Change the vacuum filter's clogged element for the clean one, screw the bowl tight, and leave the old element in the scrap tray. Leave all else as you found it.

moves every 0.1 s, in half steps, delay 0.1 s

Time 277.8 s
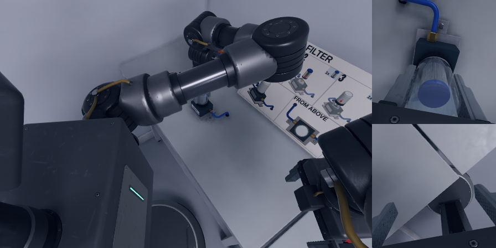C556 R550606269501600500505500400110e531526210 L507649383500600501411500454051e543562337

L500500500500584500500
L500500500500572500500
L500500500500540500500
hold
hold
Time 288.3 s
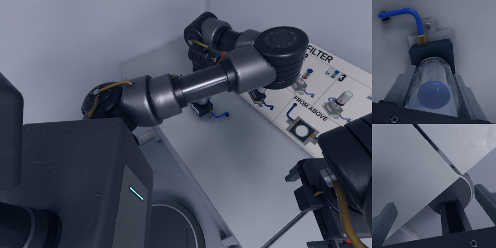C556 R550606269501600500505500400110e531526210 L507649383500600502401500489051e544567337

L500500500500540500500
hold
hold
L500500500500500500514
hold
hold
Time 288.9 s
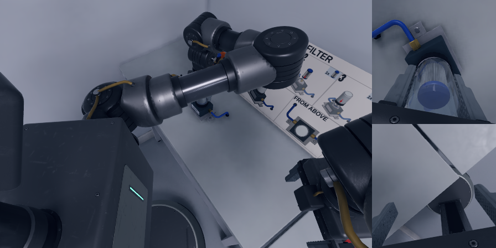C556 R550606269501600500505500400110e531526210 L507649383500600502401500514051e544567337

hold
hold
hold
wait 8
L500500500500490500500
L500500500500466500500
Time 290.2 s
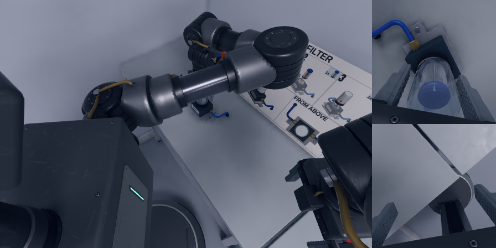C556 R550606269501600500505500400110e531526210 L507649383500600502401500514065e544567337

L500500500500446500500
L500498500500438500500
L500498500500436500500
L499500499500436500500
L497500500500436500500
